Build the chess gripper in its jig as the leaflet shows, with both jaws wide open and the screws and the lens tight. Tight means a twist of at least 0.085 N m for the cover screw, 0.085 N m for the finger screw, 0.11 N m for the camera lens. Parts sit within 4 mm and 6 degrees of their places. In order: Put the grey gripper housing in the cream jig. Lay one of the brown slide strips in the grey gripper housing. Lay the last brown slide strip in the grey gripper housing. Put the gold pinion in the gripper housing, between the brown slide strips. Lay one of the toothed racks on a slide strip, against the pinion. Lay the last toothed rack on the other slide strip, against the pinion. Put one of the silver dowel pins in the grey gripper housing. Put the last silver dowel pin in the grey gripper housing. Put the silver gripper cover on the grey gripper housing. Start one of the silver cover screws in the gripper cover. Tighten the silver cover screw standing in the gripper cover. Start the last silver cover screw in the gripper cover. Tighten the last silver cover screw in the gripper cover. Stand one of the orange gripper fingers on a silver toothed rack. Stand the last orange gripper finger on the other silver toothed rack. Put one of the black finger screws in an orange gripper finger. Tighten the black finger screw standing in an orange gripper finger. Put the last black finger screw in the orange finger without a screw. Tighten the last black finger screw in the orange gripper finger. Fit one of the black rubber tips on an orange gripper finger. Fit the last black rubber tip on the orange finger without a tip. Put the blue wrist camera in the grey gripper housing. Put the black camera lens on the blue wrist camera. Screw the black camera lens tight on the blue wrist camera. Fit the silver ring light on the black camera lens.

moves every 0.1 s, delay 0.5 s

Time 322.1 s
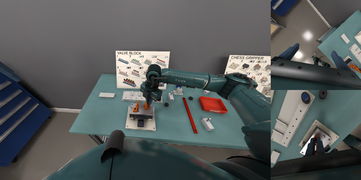C545 R519616337498600501562502422009e591562314 L381553306487596523587500549110e375505220 E490545

R500500501500459500500
R499501502500446500500e500490503
R498500502500442500500
R498500502500440499500
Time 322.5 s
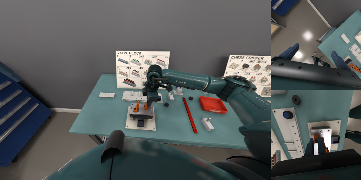C545 R521616336499600502508502400018e591565313 L381553306487596523587500549110e375505220 E490545

R497500502500440499500
R497500502500442500500
R498500501500452500500
R499500500500468500485
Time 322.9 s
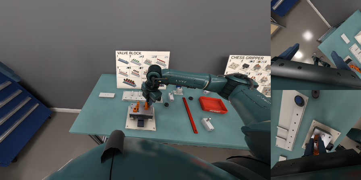C545 R519616337498600501566502425015e591562314 L381553306487596523587500549110e375505220 E490545

R500499500500494500500
R501500500500519500500
R502500500500541500500
R503500499500554500500
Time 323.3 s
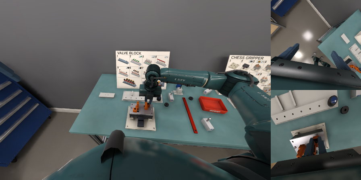C545 R517616338498600500600502501015e590560315 L381553306487596523587500549110e375505220 E490545

R503500499500559500500
R502500499500560501500
R502500498500560501500
R501500498500558500500
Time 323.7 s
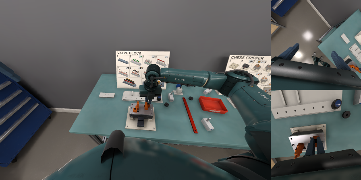C545 R517616338498600500600502498008e590559315 L381553306487596523587500549110e375505220 E490545

R501500499500547500500
R500500499500534500500
R500500500501519500500
hold
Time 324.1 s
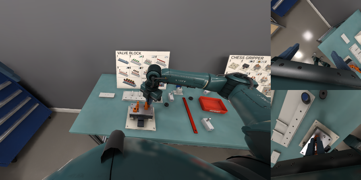C545 R519616337498600501571502429008e591562314 L381553306487596523587500549110e375505220 E490545

hold
hold
R500500501500487500514
R500500502500473500507
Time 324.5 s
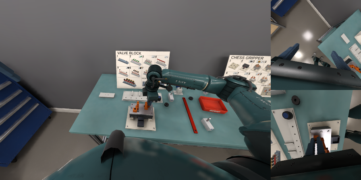C545 R521616336499600501505501400008e591564313 L381553306487596523587500549110e375505220 E490545

R499500502500458500500
R499500502500446500500
R498500502500441500500
R498500501500441500500
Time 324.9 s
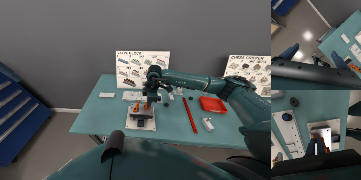C545 R521616336499600502504502400008e591565313 L381553306487596523587500549110e375505220 E490545

R497500501500440500500
R497500501500442500500
R498500500500452500500
R499500500500468500485
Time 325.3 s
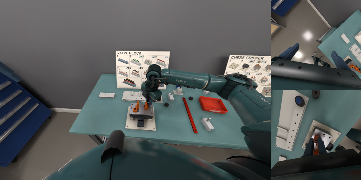C545 R519616337499600501566502425015e591563314 L381553306487596523587500549110e375505220 E490545

R500500500500494500500
R501500500500519500500e501498500
R502500500500540500500
R502500499500554500500
